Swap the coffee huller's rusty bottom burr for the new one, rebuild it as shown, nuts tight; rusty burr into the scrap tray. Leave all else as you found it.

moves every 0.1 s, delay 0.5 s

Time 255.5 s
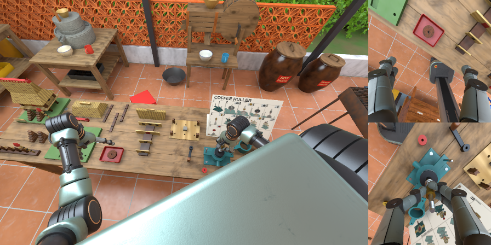C558 R554687327497600504436495576006t500486645i512505646m488513646e600614261 L390666314499600499590502544126t500575645i512426647m488426647e426620245 E474557

Rt500496500i500513500
Ri500504500
Rt500500501i500499501
hold
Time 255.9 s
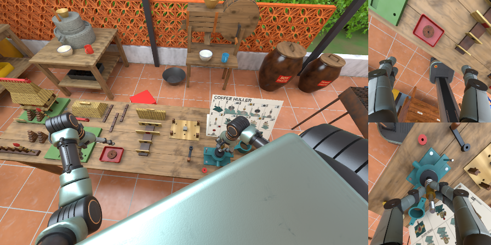C558 R554688327497600504436495576013t500482645i512508646m488516646e599614261 L390666314499600499590502544126t500575645i512426647m488426647e426620244 E474557

hold
Ri500499500
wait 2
R500485499
R502470500
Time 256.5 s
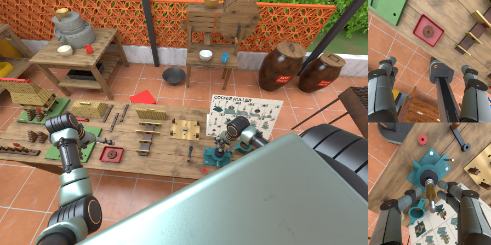C558 R554688327497600504436495576030t500476646i512523647m488523646e599614261 L390666314499600499590502544126t500575645i512426647m488426647e426620244 E474557

R508459504503497497500
R516458509505495495500t500496500i500504500m500504500
R529475515506494493500t500488500i500512500m500513500
R539500517506494493500t500480500i500520500m500520500
R541521515506494493500t500475500i500525500m500526500
R539533513506494493500t500475500i500525500m500525500
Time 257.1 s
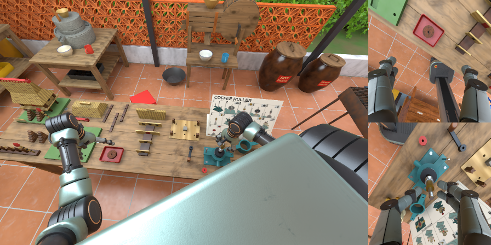C558 R555679327498600505435495576030t500476646i512523647m488523646e604610264 L390666314499600499590502544126t500575645i512426647m488426647e426620245 E474557

R537539512507493493500t500483499
R535539512507493492500
R535540511507494492500
R534542509507494492500
